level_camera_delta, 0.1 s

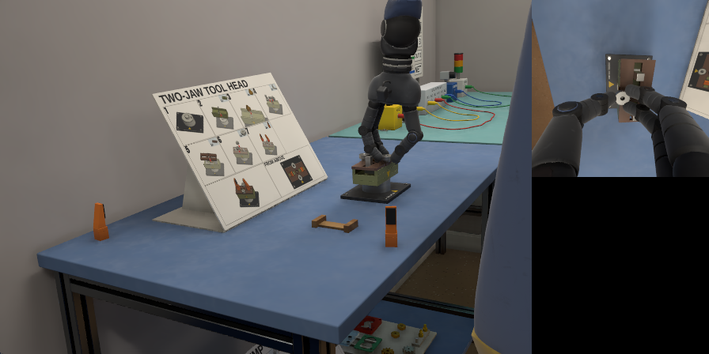R 248 279 1241, -9 99 8, -81 -12 57, 11, tips 0 -18 176, 15 17 177, -15 15 178. Camera 1233, -2 25 97, 100 7 0

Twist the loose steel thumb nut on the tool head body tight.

R500501500500506500489t500523489i500483493m500483493
